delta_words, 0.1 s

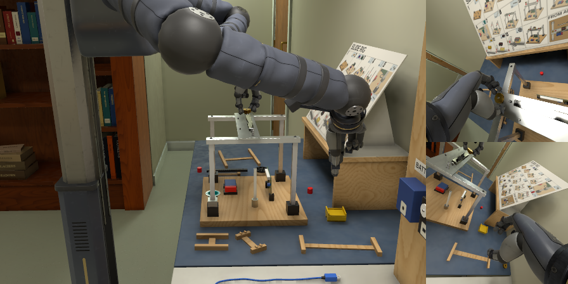R 263 329 855, 4 99 13, 29 -14 95, 44, tips 15 18 124, 24 76 125, 6 76 125, -10 40 66, -21 39 60. L 95 287 1221, 0 100 0, -76 0 -65, 31, tips 15 -24 124, 24 -70 126, 7 -70 126, -10 -40 66, -21 -39 60. Base. Camera 1362, -1 30 95, 100 2 0

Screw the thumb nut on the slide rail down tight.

R right 0 open 1t500500500i500500500m500500500r500500500l500500500 L right 0 close 10t500495500i500505500m500506500r500500500l500500500
